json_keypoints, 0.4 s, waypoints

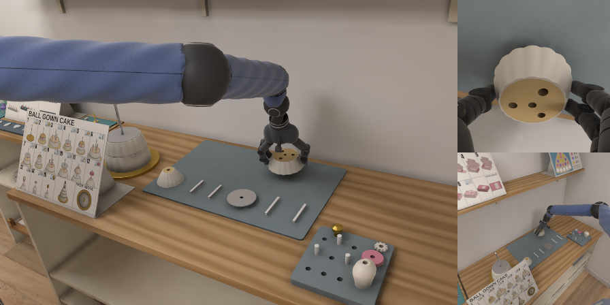R 962 -581 64, 37 9 -92, -25 97 0, 102, tips 0 -65 177, 15 62 178, -15 56 178. Base. Camera -150 -1113 788, 72 49 -49, 52 -85 -10
{"arm": {"points": [918.3, -592.2, 175.2, 977.8, -640.1, 64.4, 947.1, -522.0, 64.0], "thumb": [0.0, -65.3, 176.9], "index": [15.2, 62.2, 178.1], "middle": [-15.2, 56.4, 178.3]}, "base": [0.0, 0.0, 0.000]}

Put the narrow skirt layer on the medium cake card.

{"arm": {"points": [911.6, -570.7, 221.9, 970.2, -610.5, 111.2, 941.4, -507.1, 110.8], "thumb": [0.0, -36.4, 175.1], "index": [15.2, 39.9, 177.6], "middle": [-15.2, 31.2, 175.7]}}
